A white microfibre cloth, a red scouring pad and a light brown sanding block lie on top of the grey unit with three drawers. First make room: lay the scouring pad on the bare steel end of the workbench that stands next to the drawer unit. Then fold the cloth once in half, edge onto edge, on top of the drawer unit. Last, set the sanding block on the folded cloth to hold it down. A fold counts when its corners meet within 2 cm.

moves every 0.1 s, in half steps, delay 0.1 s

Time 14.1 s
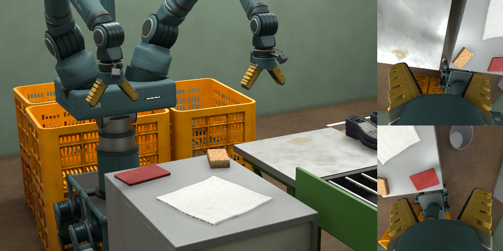C517 R443621686500600500410500457087e396523736 L557623736500600500410500457087e524526798

hold
R494502497500494500500 L485508496500506500500
R487506494500486500500 L460518487500518500500
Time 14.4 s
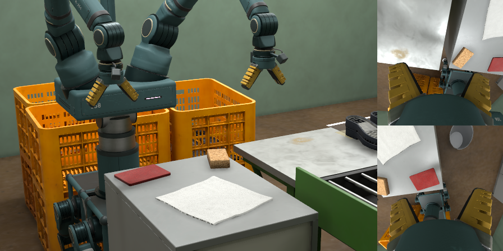C517 R443621686500600500410500456087e396523736 L556623736500600500409500458087e524526798

R476510489500476500500 L428532477500530500500
R466514484500468500500 L403542470500542500500
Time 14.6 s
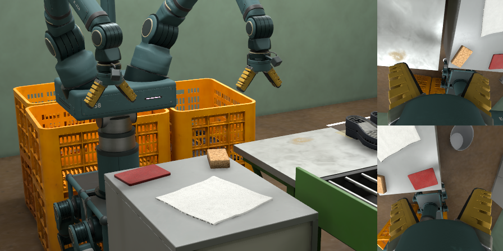C517 R441622685500600500413500451087e395523736 L551625734500600500406500465087e524527797

R461514481500464500500 L391548466500548500500
R461514481500462500500 L386550464500550500500
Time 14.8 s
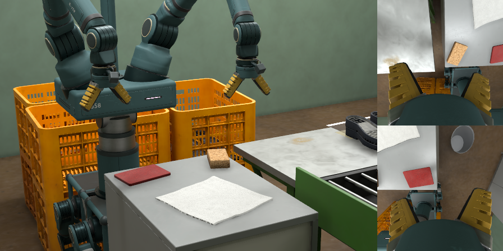C517 R437623683500600500420500440087e393524735 L540630731500600500402500481087e522527794

R463516481500464500500 L391550466500548500500
R461516481500462500500 L389550466500548500500
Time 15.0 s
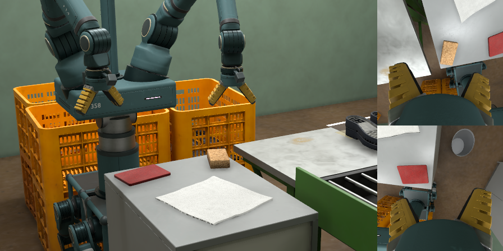C517 R433625681500600500429500430087e391525733 L528636727500600500400500499087e519528789

R461516481500462500500 L388550464500548500500
R461514481500462500500 L389550466500548500500
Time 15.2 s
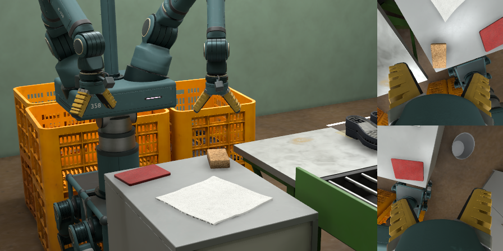C517 R429626679500600500440500420087e388526732 L516641724500600500401500517087e516530783

R466514484500466500500 L391548466500548500500
R470512486500470500500 L389548466498548500500
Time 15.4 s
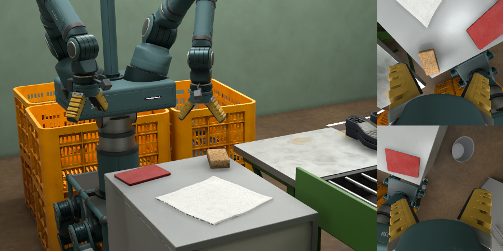C517 R425628677500600500451500413087e385527731 L504647720500600500406500534087e512533777

R476510489500476500500 L389550466498548500500
R483506492500484500500 L391552466500548502500
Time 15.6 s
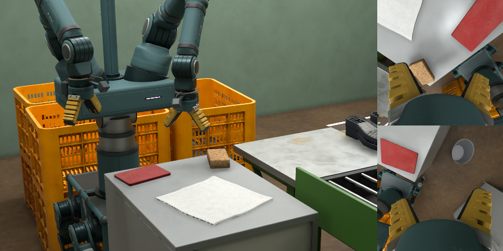C517 R422629676500600500461500408087e383528730 L492652716500600500414500551087e507537770

R489504495500490500500 L397560469500548502500
L401572471500548500500
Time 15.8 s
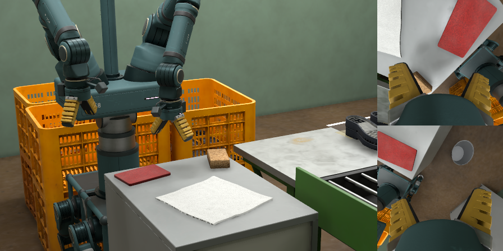C517 R420630675500600500466500406087e382529730 L481658713500600500424500565087e502542764

L416574475498538500500
L433572479498522500500
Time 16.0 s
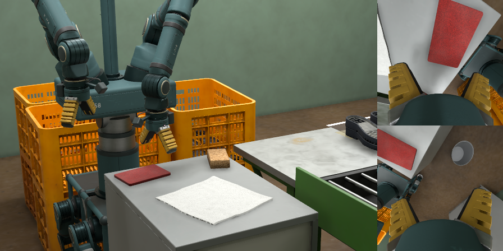C517 R420630675500600500467500406087e382529729 L470666710500600501437500577087e496548757

L454560484498510500500
L468546490
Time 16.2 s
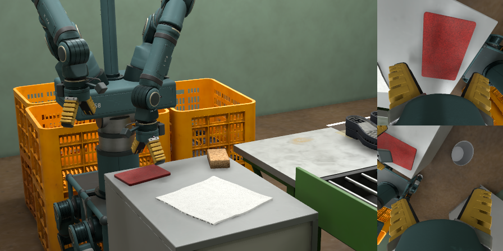C517 R420630675500600500467500406087e382529729 L464673708500600500442500581087e491555752

L481528494
L494512497
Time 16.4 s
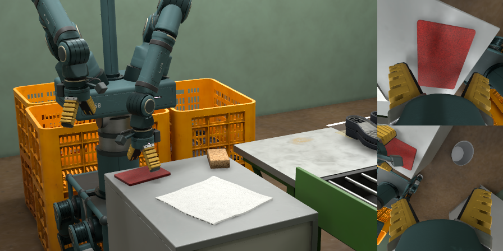C517 R420630675500600500467500406087e382529729 L461678707500600500442500582087e487560750

L500502498
hold
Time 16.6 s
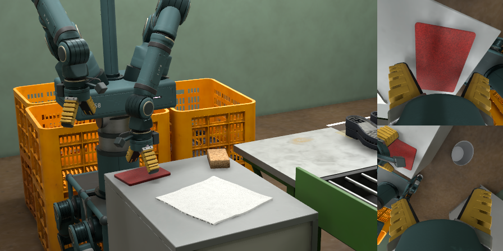C517 R420630675500600500467500406087e382529729 L460678707500600500442500582087e486561749

hold
L502502500
L502506500
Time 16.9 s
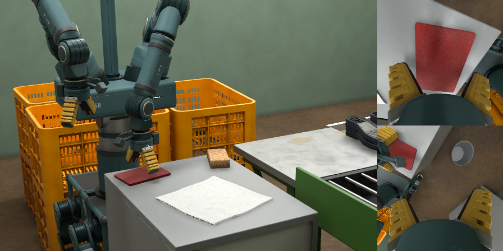C517 R420630675500600500467500406087e382529729 L460678707500600500442500582087e486561749

L500510500
L500512500502498500500
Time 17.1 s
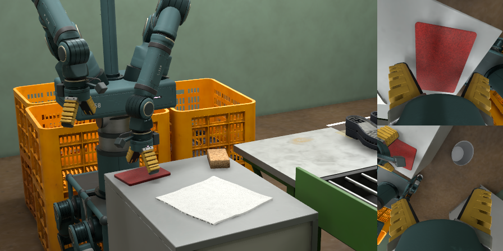C517 R420630675500600500467500406087e382529729 L461679707500600500442500582087e486561749

L500512500
L500512502
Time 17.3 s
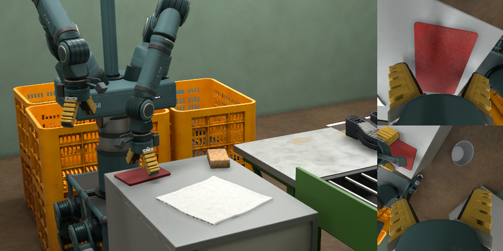C517 R420630675500600500467500406087e382529729 L461680707500600500442500581087e486562748

L500512500
L500512500
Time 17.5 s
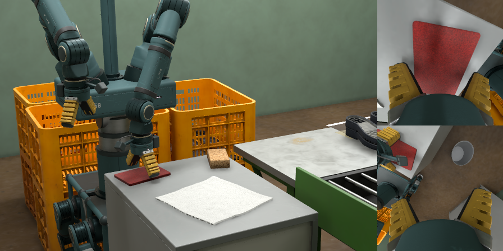C517 R420630675500600500467500406087e382529729 L461682707500600501442500581087e486563748

L500512500
L500512500
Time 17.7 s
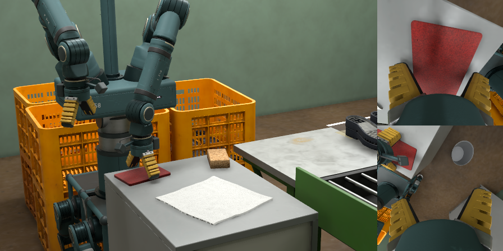C517 R420630675500600500467500406087e382529729 L461683707500600501442500581087e486564748

L500512500
L500512500
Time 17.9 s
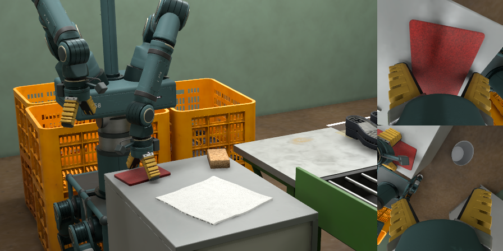C517 R420630675500600500467500406087e382529729 L461684707500600501442500581087e486565747

L500510500
L500500500
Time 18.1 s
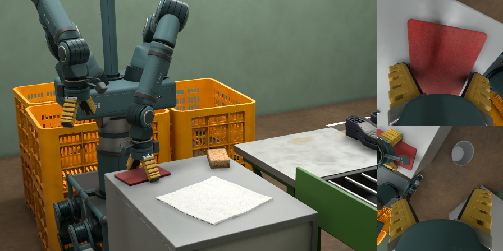C517 R420630675500600500467500406087e382529729 L461685707500600501441500581087e485566747

hold
hold
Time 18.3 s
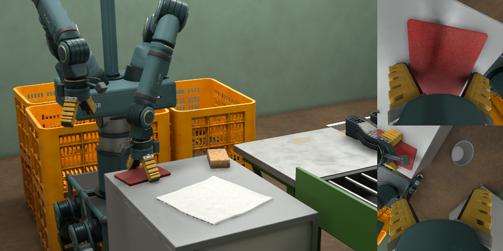C517 R420630675500600500467500406087e382529729 L461685707500600500441500581087e485566747

hold
hold
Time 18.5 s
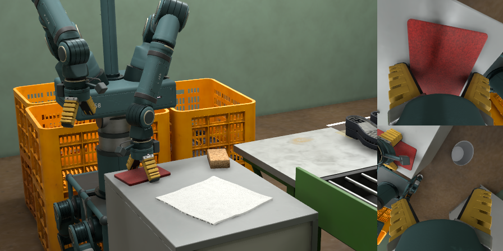C517 R420630675500600500467500406087e382529729 L461685707500600500441500581087e485566747

hold
L500492500
L500486500500500500460
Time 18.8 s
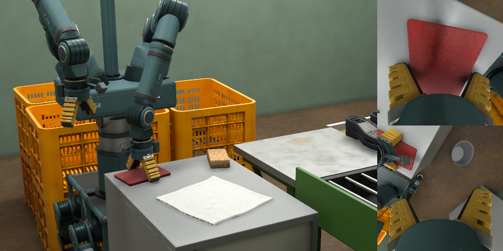C517 R420630675500600500467500406087e382529729 L461685707500600500442500581087e485566747

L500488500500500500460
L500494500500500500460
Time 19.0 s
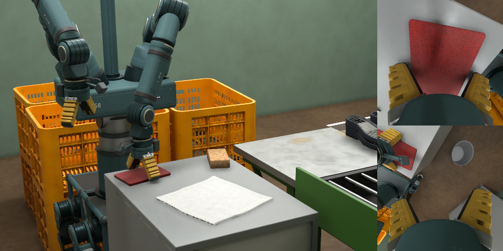C517 R420630675500600500467500406087e382529729 L461684707500600500441500581087e486565747

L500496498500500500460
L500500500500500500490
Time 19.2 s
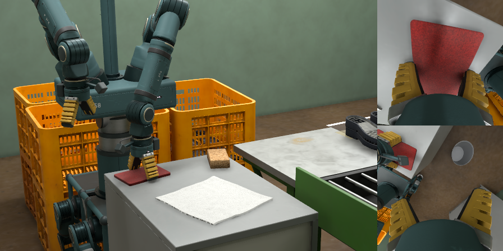C517 R420630675500600500467500406087e382529729 L461683707500600500441500581066e486564748

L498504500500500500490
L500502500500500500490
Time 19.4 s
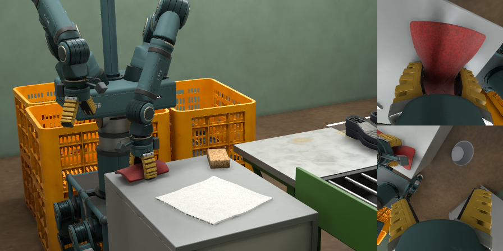C517 R420630675500600500467500406087e382529729 L461683707500600500441500581057e486564748

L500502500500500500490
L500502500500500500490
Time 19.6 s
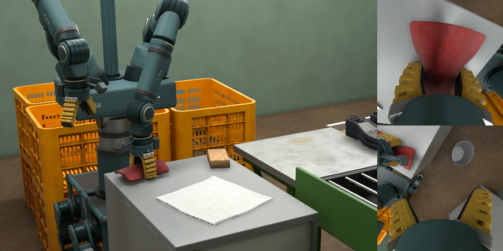C517 R420630675500600500467500406087e382529729 L461682707500600500441500581057e486564748

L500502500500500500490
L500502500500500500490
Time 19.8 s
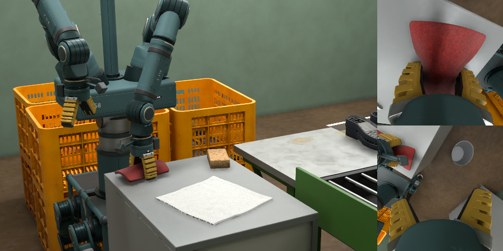C517 R420630675500600500467500406087e382529729 L461683707500600500441500581059e486564748

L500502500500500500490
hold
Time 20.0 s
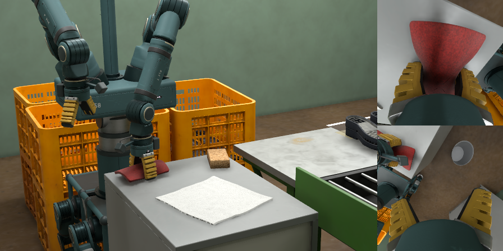C517 R420630675500600500467500406087e382529729 L461683707500600500441500581059e486564748

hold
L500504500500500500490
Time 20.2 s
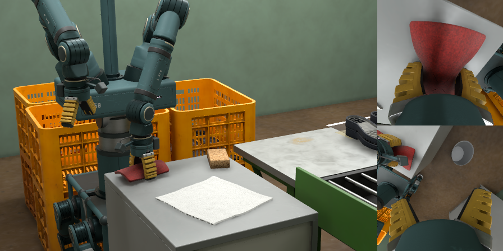C517 R420630675500600500467500406087e382529729 L461682707500600500442500581054e486564748

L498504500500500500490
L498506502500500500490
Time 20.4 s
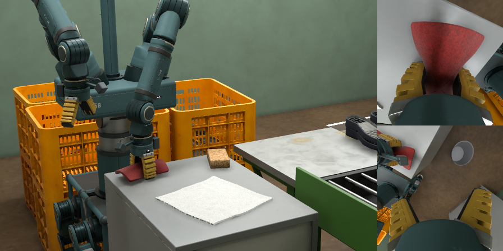C517 R420630675500600500467500406087e382529729 L461682707500600500442500581048e486564748

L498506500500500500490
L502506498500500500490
